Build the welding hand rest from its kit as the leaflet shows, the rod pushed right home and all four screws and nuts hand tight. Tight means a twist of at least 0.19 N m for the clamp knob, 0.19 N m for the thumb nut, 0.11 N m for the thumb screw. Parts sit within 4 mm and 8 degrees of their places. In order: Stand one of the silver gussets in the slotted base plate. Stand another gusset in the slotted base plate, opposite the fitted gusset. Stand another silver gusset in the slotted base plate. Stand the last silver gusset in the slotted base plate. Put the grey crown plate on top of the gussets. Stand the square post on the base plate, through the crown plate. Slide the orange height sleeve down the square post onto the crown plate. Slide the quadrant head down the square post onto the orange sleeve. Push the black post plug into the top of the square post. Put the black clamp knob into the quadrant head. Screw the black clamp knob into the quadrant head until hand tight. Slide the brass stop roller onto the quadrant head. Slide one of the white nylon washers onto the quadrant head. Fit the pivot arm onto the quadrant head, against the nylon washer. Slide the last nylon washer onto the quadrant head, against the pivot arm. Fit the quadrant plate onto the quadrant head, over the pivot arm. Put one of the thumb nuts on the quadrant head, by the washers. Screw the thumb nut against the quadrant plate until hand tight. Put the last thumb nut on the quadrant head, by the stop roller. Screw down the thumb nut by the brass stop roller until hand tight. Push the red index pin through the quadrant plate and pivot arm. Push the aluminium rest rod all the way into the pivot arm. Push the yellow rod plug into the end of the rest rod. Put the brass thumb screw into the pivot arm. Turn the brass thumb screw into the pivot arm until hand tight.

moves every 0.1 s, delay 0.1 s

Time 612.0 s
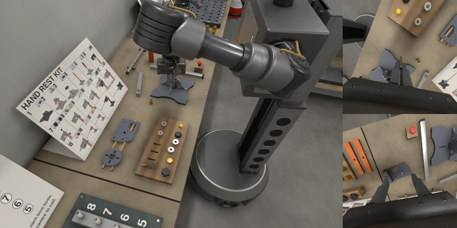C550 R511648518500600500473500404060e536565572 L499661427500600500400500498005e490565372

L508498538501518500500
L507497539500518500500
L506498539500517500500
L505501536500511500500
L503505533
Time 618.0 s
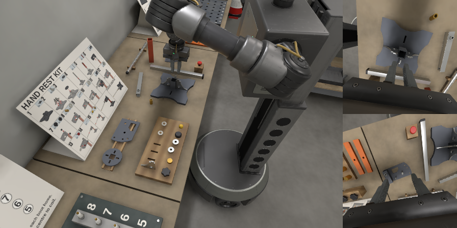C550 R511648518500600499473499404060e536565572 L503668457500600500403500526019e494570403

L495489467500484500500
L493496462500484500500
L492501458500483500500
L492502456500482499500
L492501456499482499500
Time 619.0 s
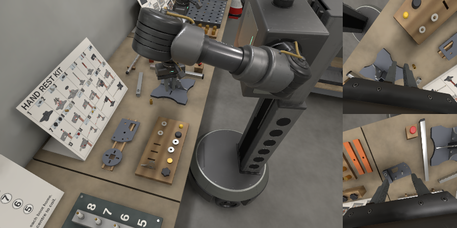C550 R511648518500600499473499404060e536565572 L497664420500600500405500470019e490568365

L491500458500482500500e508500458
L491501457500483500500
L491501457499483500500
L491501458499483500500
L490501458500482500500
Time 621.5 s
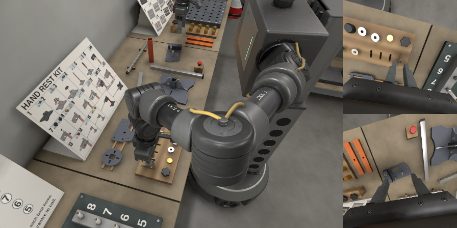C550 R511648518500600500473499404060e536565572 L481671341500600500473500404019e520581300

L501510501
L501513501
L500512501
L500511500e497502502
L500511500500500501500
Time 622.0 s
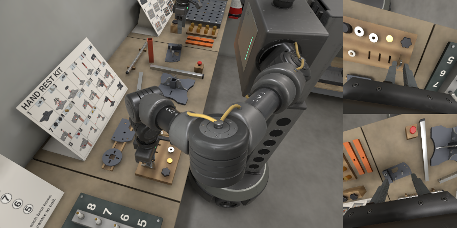C550 R511648518500600500473499404060e536565572 L481675342500600500473500404019e519583300

L500511500
L501511500
hold
L500503500
hold
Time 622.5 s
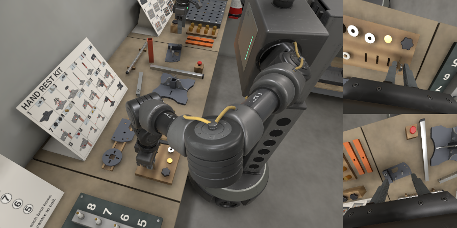C550 R511648518500600500473500404060e536565572 L481680342500600500473500404019e518585301

hold
hold
L500499500500500500481
hold
hold
hold
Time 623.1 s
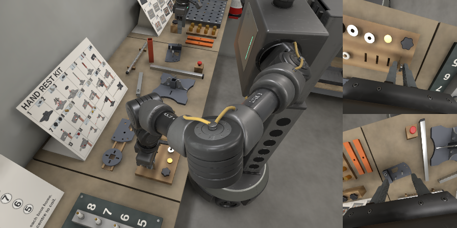C550 R511648518500600500473500404060e536565572 L481680342500600500473500404009e518585301

hold
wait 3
L500495500
L500490500
L500487500
L501486501500499500500
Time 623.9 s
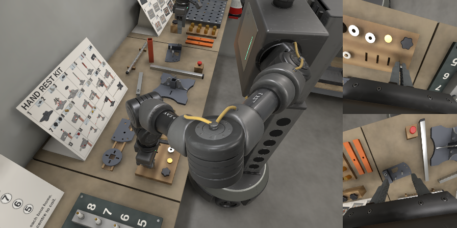C550 R511648518500600500473500404060e536565572 L481679342500600500473500404005e519584301

L502482507500495500500
L501477514500492500500
L501474519499490499500
L502475521500488499500
L504483528500486500500
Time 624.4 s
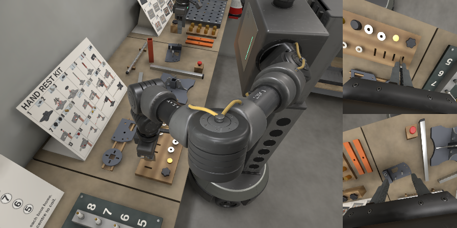C550 R511648518500600500473500404060e536565572 L482669346500600500482500402005e518579302

L507492534500484500500e484490519
L508498539500482500500
L508499541500482500500
L508499542500482500500
L508498541501482500500
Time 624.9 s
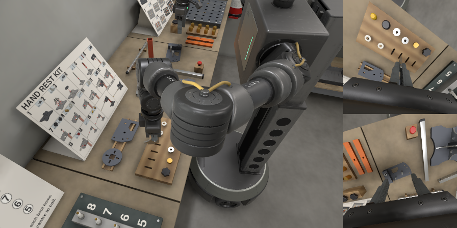C550 R511648518500600500473500404060e536565572 L485665362499600500509500400005e510575312

L508498539501481500500e481492530
L509498538501481500500
L508497539500482500500
L509497540500482499500
L508497540500482499500
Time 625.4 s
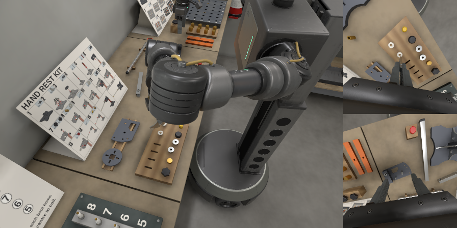C550 R511648518500600500473500404060e536565572 L488664381499600500539500408005e500572327

L508497539501481500500
L508497539500481500500
L508497541500482500500e488494540
L507498541500482500500
L507497540501482500500
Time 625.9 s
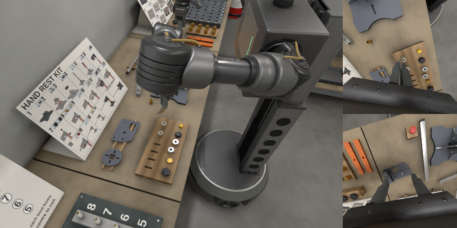C550 R511648518500600500473500404060e536565572 L492663401500600500565500424005e493570345

L507498538501482500500
L507498537500482500500
L507498538500481500500
L507498540500481500500e498498540
L507498541501482500500
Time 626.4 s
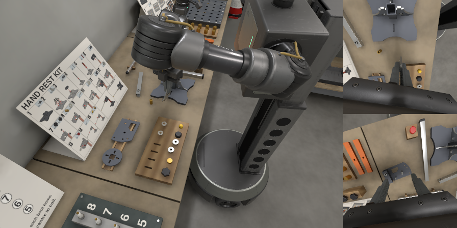C550 R511648518500600500473500404060e536565572 L495662420500600500585500448005e489570364

L506499540500483501500
L505502537500489500500
L504505535500495500500
L503507532
L503508530
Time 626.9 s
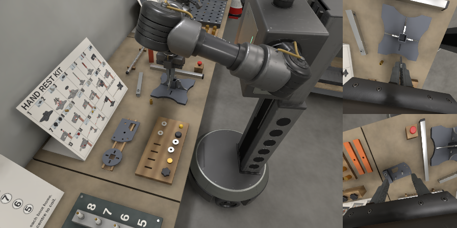C550 R511648518500600500473500404060e536565572 L498662439500600499595500468005e489571383

L502511519
L502515507
L501517499
L500518499e497510503
L500518500
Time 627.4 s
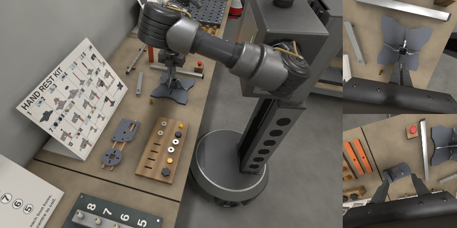C550 R511648518500600500473499404060e536565572 L499669447500600500595500468005e489576391

L500518500
L501518500
L501516500
L501510499
hold
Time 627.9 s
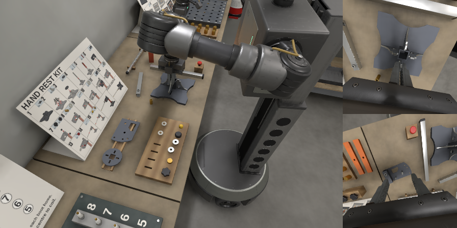C550 R511648518500600500473499404060e536565572 L499677447500600500595500468005e488582393

L500500500
hold
hold
L501501500
L502502501
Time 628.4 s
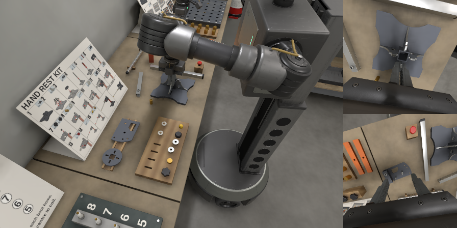C550 R511648518500600500473499404060e536565572 L499679447500600500595500468005e488583393

L502503501
L501503501
L500503501
L500503501
L501503501
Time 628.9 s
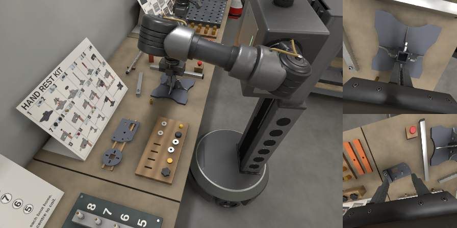C550 R511648518500600500473500404060e536565572 L499680447500600500595500468005e488584394

L501503501501500500500
hold
L501501501
hold
hold
hold
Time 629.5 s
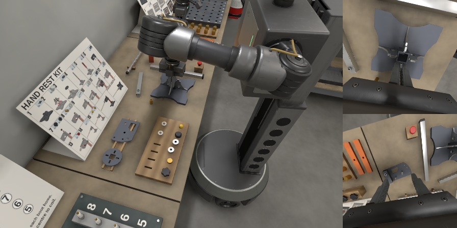C550 R511648518500600500473500404060e536565572 L499681447499600500595501468005e488585394

L501500500
hold
L502499501
L501500501
hold
L501501501
hold
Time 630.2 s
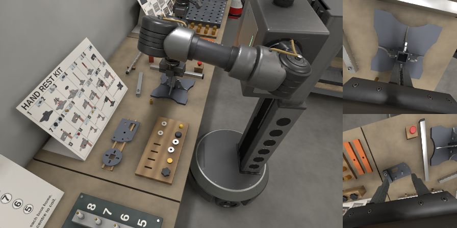C550 R511648518500600500473500404060e536565572 L500681447499600500595501468005e488585394

L501502501
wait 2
L501501501
L500499501
hold
L501498501
L501498501
L501498502
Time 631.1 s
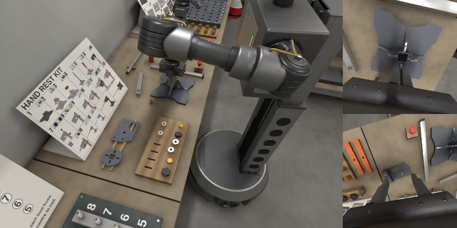C550 R511648518500600500473500404060e536565572 L500680447500600500595500468005e488585394

hold
L501500502
L501501502
L501502501
hold
L501502501
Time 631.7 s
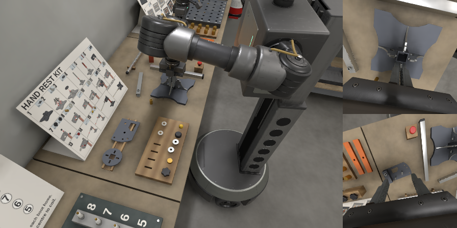C550 R511648518500600500473500404060e536565572 L500681447499600500595501468005e488585394

L501502501
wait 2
L501501501
L501500501
L501499501
L501498501
L501497501
L501496501
hold
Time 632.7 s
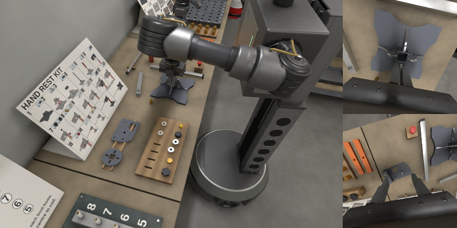C550 R511648518500600500473500404060e536565572 L500680447500600500595500468005e488584393

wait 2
L501499502
hold
L501501502
L501502502
L501503502
L501503502
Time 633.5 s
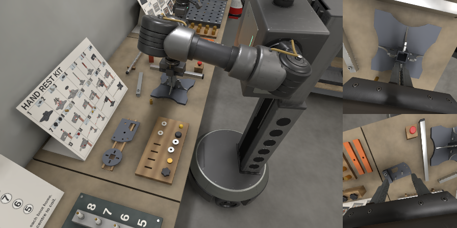C550 R511648518500600500473500404060e536565572 L500680447499600500595500468005e488584394

L501503502
L501504502
L501505502
L501506502
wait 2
L500505502
L500502502
L500501502
L500499501
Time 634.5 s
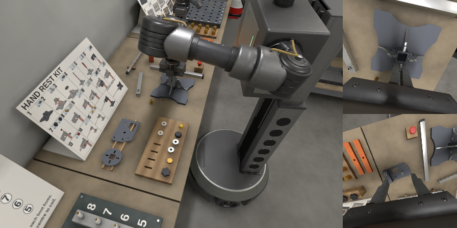C550 R511648518500600500473500404060e536565572 L500680447499600500595500468005e488585394

L500497501
L500496501
L499496500
hold
hold
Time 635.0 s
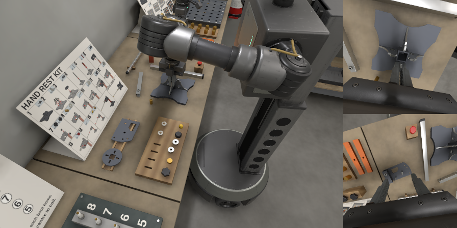C550 R511648518500600500473499404060e536565572 L499679447500600500595501468005e488584393

L500501499
L500502499
L500503499
hold
L500502500
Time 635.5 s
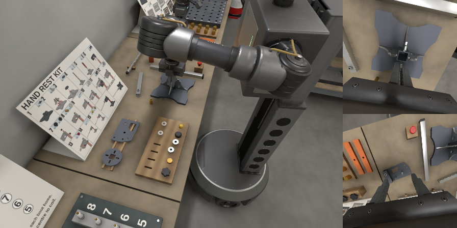C550 R511648518500600500473499404060e536565572 L499680446500600500595500468005e487584393

L500502500
L501503500
hold
hold
hold
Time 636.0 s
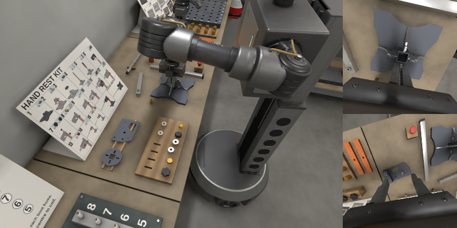C550 R511648518500600500473499404060e536565572 L499681447500600501595501468005e487585393

L500501500
L500502500
L500503500
L500503500
L500503500
L500502500
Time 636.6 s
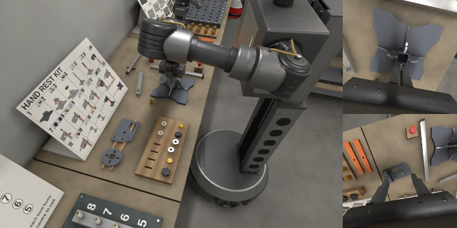C550 R511648518500600500473499404060e536565572 L499682447500600500595500468005e487586393

hold
hold
L500501500500500500514
hold
L500500499
L500498499e501496498
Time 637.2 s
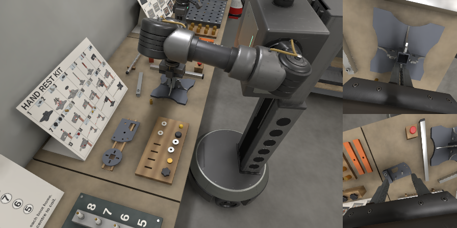C550 R511648518500600500473499404060e536565572 L499682447499600500595501468005e487586394

L500489500
L500480500
L500473501
L499474500500500499540
L499480499500500499540
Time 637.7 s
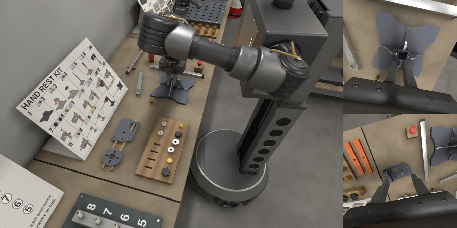C550 R511648518500600500473499404060e537565572 L499676447499600500595501468019e488581392

L499486499500500500540
L499490498500500500540
L499491498500500500540
L500492498500500500535
L500493498
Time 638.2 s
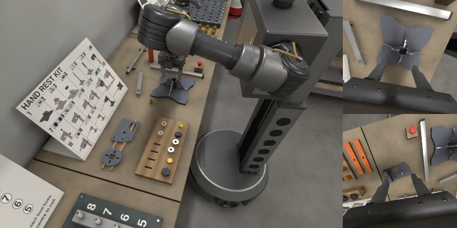C550 R511648518500600500473499404060e537565572 L499669446500600500595500468074e489576390

L500495499
hold
hold
hold
L490500484e497496484
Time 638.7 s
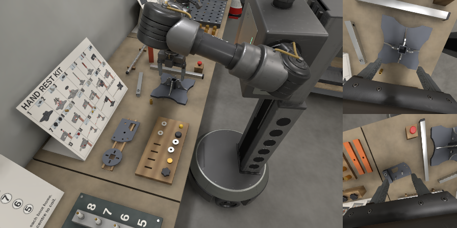C550 R511648518500600500473499404060e537565572 L499667446500600500595500468095e489575390

L481500468
L474501457500499500500
L475503456
L475501458500499500500
L477500460500499500500
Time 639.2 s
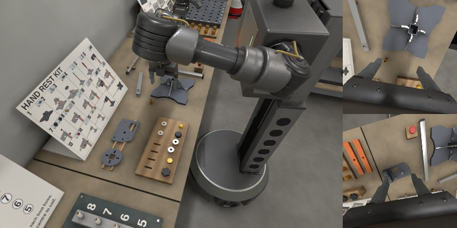C550 R511648518500600500473500404060e536565572 L489667430500600500595500469095e488574376

L476500460e503498461
L475502459
L475501459500499500500
L475500459
L476500459
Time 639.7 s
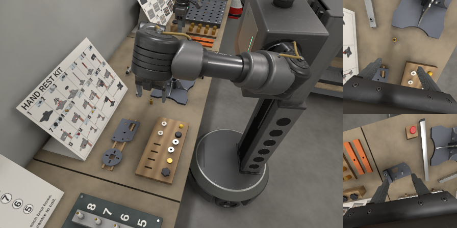C550 R511648518500600500473499404060e536565572 L477668410500600501595500470095e489574357

L476500459
L476500458499499500500e508499472
L476499460
L476500460500498501500
L476501460
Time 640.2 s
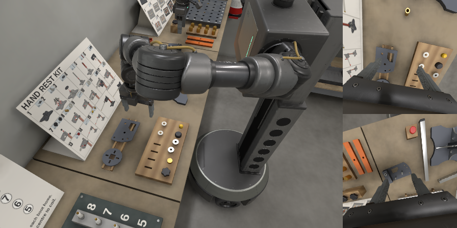C550 R511648518500600500473499404060e536565572 L466668390500600500596500471095e493575342

L475501459
L475501458e507500485
L475502458499499500500
L476503460
L479510467
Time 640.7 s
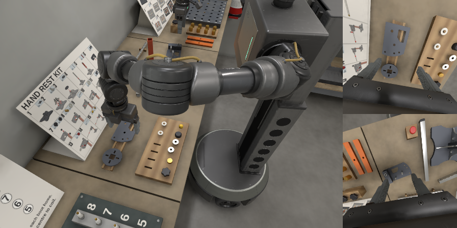C550 R511648518500600500473499404060e536565572 L454668370500600500596500473095e496576333

L482517474
L484523478
L485523479
L486524480e496523498
L488522482
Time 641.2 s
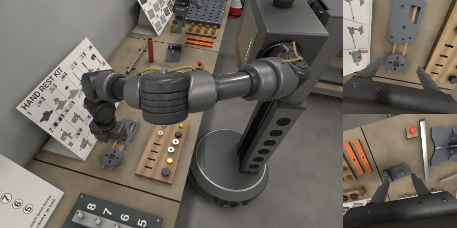C550 R511648518500600500473499404060e536565572 L445677358500600500596500473095e495582331

L492515488
hold
hold
L500499501
hold
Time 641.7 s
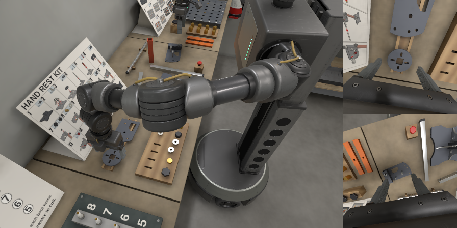C550 R511648518500600500473499404060e536565572 L443682354500600500596500473095e494588331

L500503499
L500509499
L500513500
L500515501
L500515501
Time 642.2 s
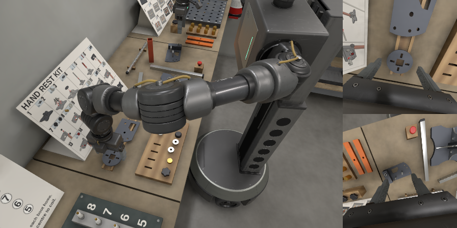C550 R511648518500600500473500404060e536565572 L443686354500600500596500473095e494590331

L500515500501499500500
L500512500
L500507500
hold
L500500500
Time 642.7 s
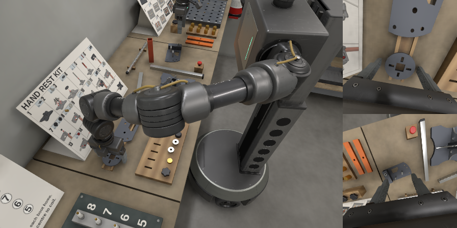C550 R511648518500600500473500404060e536565572 L442691354500600501597500474095e493594332

hold
L500500500500500500471
L500500500
hold
hold
hold
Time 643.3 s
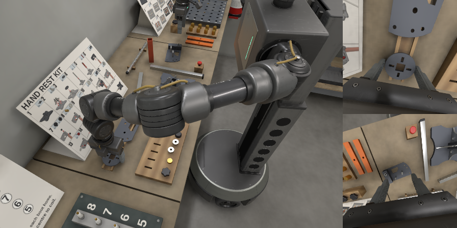C550 R511648518500600500473499404060e536565572 L442691354500600501597500474075e493594332

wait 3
L500495500
L500490500
L500486500
L502484501
L506481507
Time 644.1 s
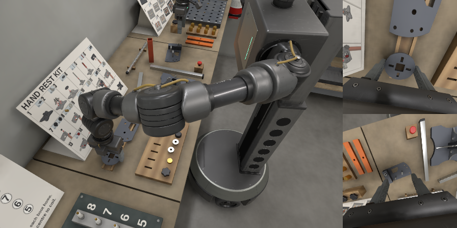C550 R511648518500600500473500404060e536565572 L442689354500600501597500474075e494592331

L511478514
L514476519
L515475520
L515475521
L516477522e502482503
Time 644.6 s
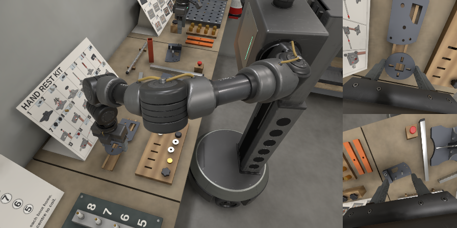C550 R511648518500600500473500404060e536565572 L447678360499600501597501474075e495586329

L519484528
L522492535500501500500
L524497539
L524498541
L523497541500501499500
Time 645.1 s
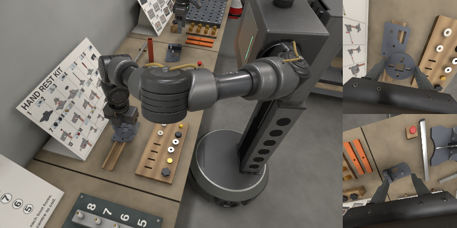C550 R511648518500600500473500404060e536565572 L456672375499600500596501473075e495581332

L523496541
L523495541500501500500e492495524
L523496540500501500500
L523497540
L523498540e493492531
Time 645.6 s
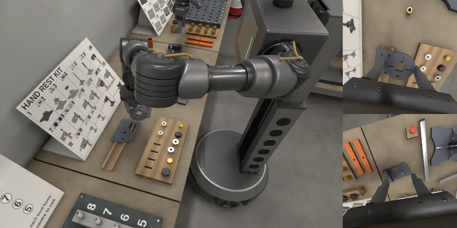C550 R511648518500600500473500404060e536565572 L467670395499600500596501472075e491579343

L524497541501501500500e495486534
L525497540
L526498539500501500500
L526498539
L524497540500501499500e498496537
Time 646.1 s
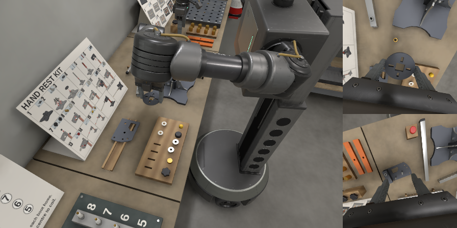C550 R511648518500600500473499404060e536565572 L479670414499600500596501471075e488576359

L524496540
L524496541500501500500
L525496541
L524496541501501500500
L522497540
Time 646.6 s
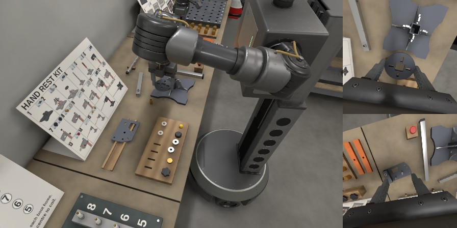C550 R511648518500600500473500404060e536565572 L491668434500600500595500470075e488575378

L519501534500501500500
L515506528
L512508525e505505527
L510508523
L507508515
